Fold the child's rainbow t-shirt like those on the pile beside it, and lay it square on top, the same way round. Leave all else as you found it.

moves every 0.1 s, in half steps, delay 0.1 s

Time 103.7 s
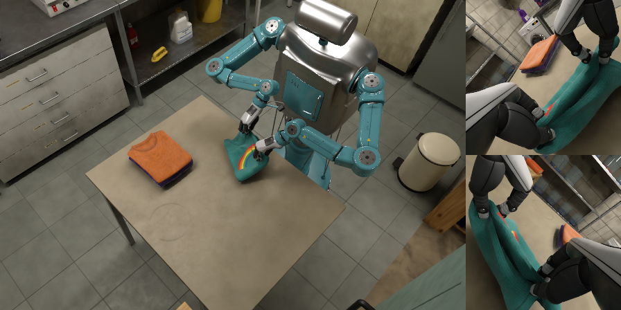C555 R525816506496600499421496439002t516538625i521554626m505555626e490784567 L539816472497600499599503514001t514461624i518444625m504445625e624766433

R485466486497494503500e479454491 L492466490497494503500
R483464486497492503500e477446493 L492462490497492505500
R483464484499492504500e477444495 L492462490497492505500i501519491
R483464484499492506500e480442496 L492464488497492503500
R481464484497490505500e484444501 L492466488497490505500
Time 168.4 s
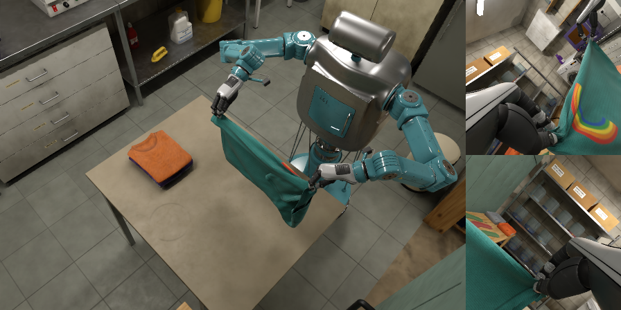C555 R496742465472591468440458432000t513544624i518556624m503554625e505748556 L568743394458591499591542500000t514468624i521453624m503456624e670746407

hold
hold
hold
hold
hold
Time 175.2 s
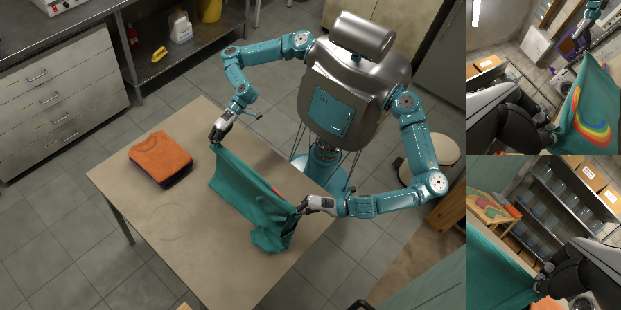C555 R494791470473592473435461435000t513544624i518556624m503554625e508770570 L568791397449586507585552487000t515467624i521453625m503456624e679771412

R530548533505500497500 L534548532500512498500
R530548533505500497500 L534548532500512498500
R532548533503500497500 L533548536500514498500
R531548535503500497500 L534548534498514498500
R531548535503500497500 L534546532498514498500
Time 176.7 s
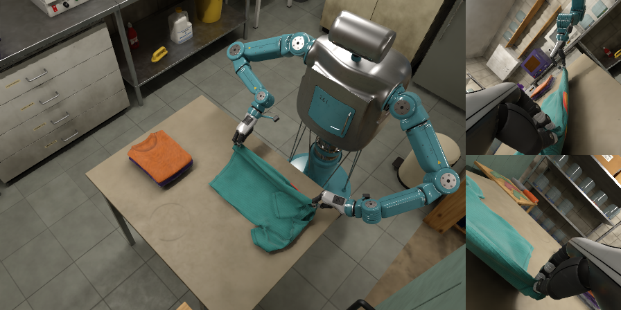C555 R518825495480596480433472432000t513544624i518556624m503554625e516780590 L592825421457588521578548460000t515467624i521453625m503456624e696781422

R518526520502500498500 L522528519498508498500
R517524518 L519524516498506498500
R510516512 L512516511
L503506503500502500500
L500500500
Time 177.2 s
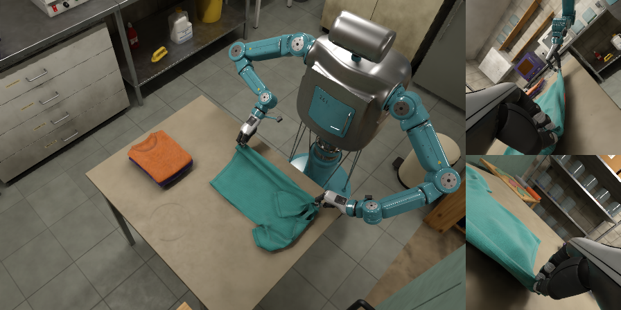C555 R522830499481596481432473431000t513544624i518556624m503554625e518782592 L596830425459588523577547457000t515467624i521453625m503457624e698782423

hold
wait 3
R502504502503500497500 L505502505500504498500
R505508505505500495500 L508506510499506496500
R508510508505502495500 L510510512499506496500
R510512510505502495500 L512510513498508498500
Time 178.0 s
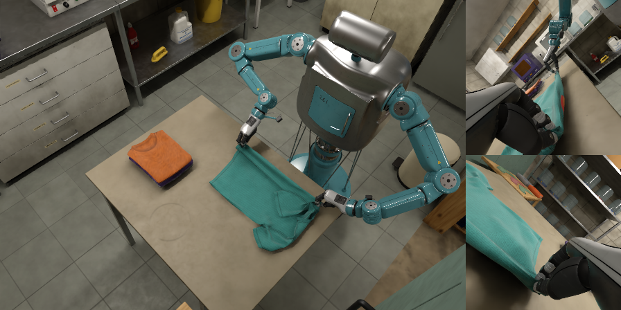C555 R523832500483597484431477431000t513544624i518556625m503554625e518782592 L597832427461589524576545454000t515467624i521453625m503457624e698782423

R512512513505500495500 L512512513498510498500
R514512513505500495500 L512512513498510498500
R512510511505500495500 L510510512498510498500
R510510508505500495500 L512510513498510498500
R510508508505500495500 L510510512498510498500
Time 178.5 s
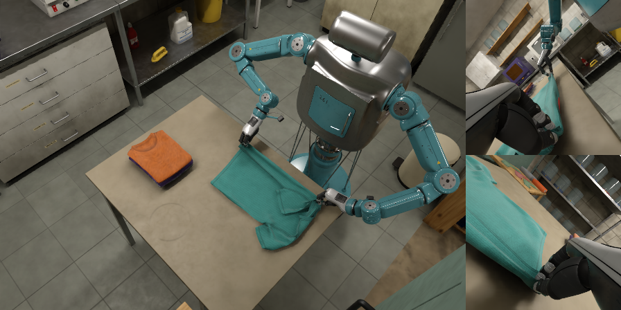C555 R526834503488599488430483430000t513544624i518556625m503554625e518783592 L600834430465590526573544447000t516467624i521453625m504457624e697783423

R510508508 L508510510498508498500
R507506508502500498500 L505506507498508498500
R505506505502500498500 L503504505498506498500
hold
L502500500
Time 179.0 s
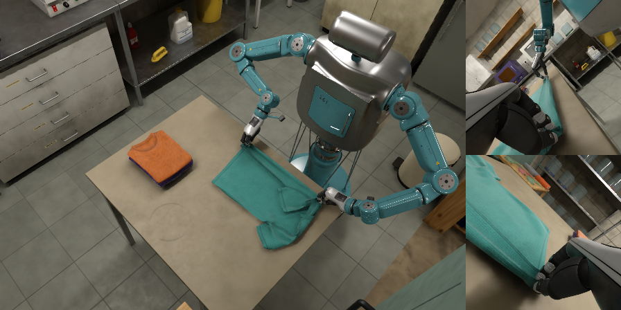C555 R528836504490599490430486430000t513544624i518556625m503554625e518783593 L601836432468591527570542442000t516467624i521453625m504457624e697783423

hold
hold
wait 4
R502498502503500497500t505527486i502484493m502491495 L500500498498500498500t503473490i498518491m501504497
R501498504505500495500t504510494i502495497m501501498 L500498498495500495500t501486496i499503498m500493500
R503496505506500493500t502488500i502509501m501512500 L503496497492500490500t500503500i500485501m500478502
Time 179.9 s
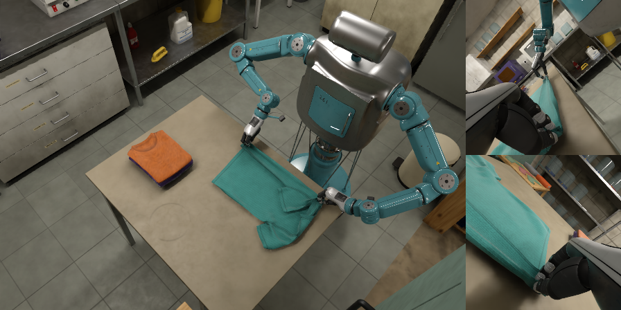C555 R528836505491599492430488430000t514544624i520556625m504554625e518783592 L602836432469591526571541442000t516467624i521452625m503456624e697783423

R503496503508500493500t500478501i500515501m500512500 L503494497492500490500t500511501i500478501m501475502
R503496503508498492500t500476501i500516501m500517501 L503494497492500490500t500514501i500480500m501480500
R505496503508498492500t500485500i500509500m500509500 L502494498490502488500i500486499m501488499
R503496505508500492500t500496500i500502500 L502494498490500488500t500503500i500495500m501496500
R503496503508500493500 L503496497490500490500i500499500m500499501
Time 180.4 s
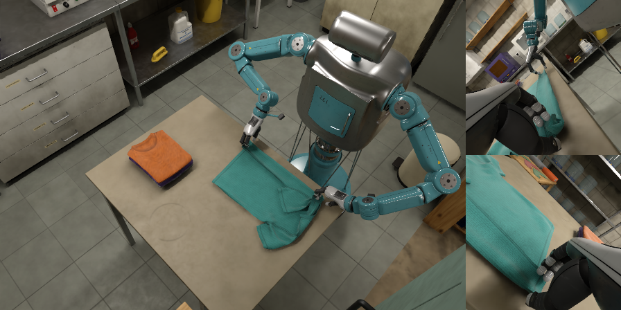C555 R530835506498600498430497429036t515521624i521572625m504572625e517781591 L603835431478596518574529439035t515478625i521428625m504428625e696779421

R503496503508500493500 L501496496492500492500
R503498503505500495500 L500496498493500492500
hold
hold
hold
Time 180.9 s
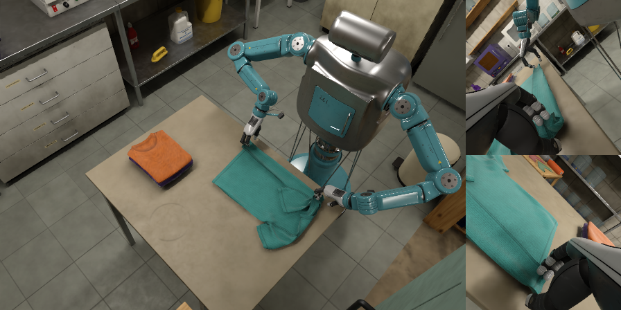C555 R530834507502600502430503429034t515522625i521571625m504572625e516781590 L603834430484598513575521438035t516478625i521428625m504428626e695778420

R498488498500498498500t500495500i500505500m500505500 L500488498500494498500t500505500i500495500m500495500
R497476493502494498500t500492500i500508500m500508500 L500478498499488496500t500508500i500493500m500492500e510478494
R498468489502490500500e488480491 L498468498499482494500
R499464487500490500500 L498466498499480494500
R497458485500490500500 L499462494498478491500
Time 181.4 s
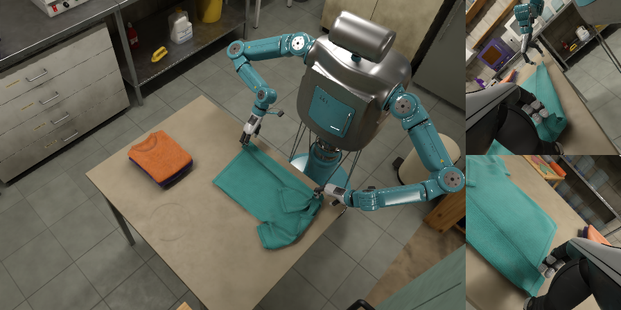C555 R530829505502600504433504425048t515515625i521579625m504579625e514777589 L603829429486598511582518445049t515485625i521422625m504421626e697773419

R498456481502488498500 L497458493498476491500
R499454477502486498500 L496454491498474491500
R499454475500486498500 L497454487498472491500
R498452473500486498500 L497454485498472491500
R499452469502486498500 L496452483498472491500
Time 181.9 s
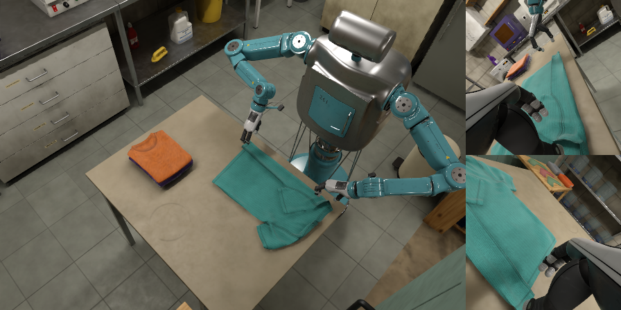C555 R529817500503600505442506418050t515514625i521579625m504580625e511773584 L603818427492600506593509465050t515486625i521421625m504420626e699767418

R499454467502486500500 L494452480498472489500
R501454467502484500500 L493454478498470489500
R501456467500484498500 L489456477498470489500
R499456467500486498500 L489458475498472491500
R499462467502488498500 L489462473498474491500
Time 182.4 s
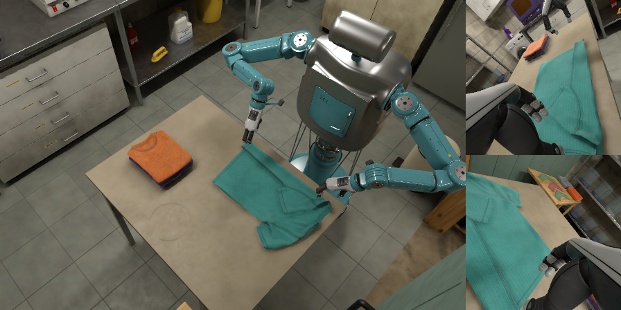C555 R529805491503600507454508411050t515514625i521579625m504580625e508770574 L601806421500600503600500491050t515486625i521421625m504420626e696764415

R501466467502488500500 L489464473498476491500
R501470467500488500500 L489466475498478491500
R498472471500490500500 L491470476498478491500
R499476475500492498500 L493476478497482493500
R503480478500492498500 L492480480499484496500
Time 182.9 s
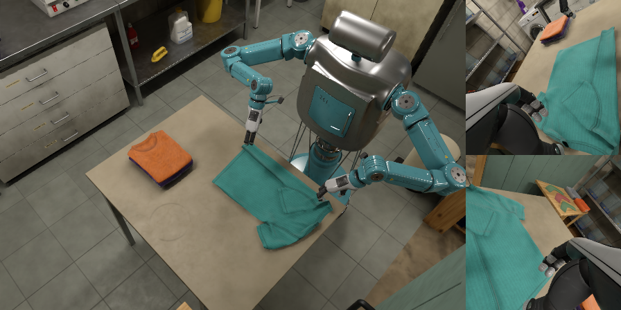C555 R529797483503600508464509407050t515514625i521579625m504580625e507768565 L599797414507600502599492513050t515486625i521421625m504420626e689763412

R501486486 L494488489
hold
L500500500498500500500
hold
hold
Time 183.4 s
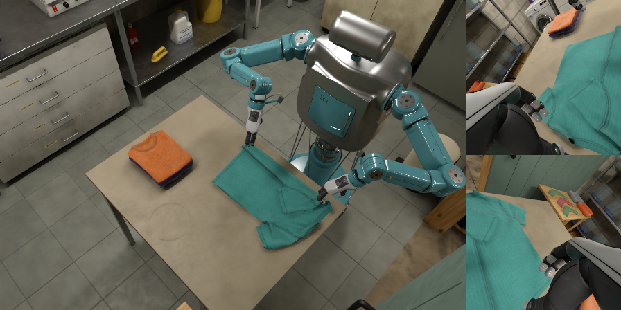C555 R529794481503600509466509406050t515514625i521579625m504580625e507767563 L598795412509600502598491518050t515486625i521421625m504420626e687763412

R489506494500502502500t500507500i500495500m500495500 L487504493500496500500t500494500i500505500m500506500
R479510485500504502500m500490500 L472508486500492500500
R472512480500506500500i500495500m500495500e499498494 L460510479500490502500t500494500i500505500m500506500
R468512477498508500500t500505500i500495500m500495500 L454512476500488502500t500499500i500501500m500501500
R465512474498510502500i500495500m500497500 L450512475498486502500t500492499i500505499m500503499
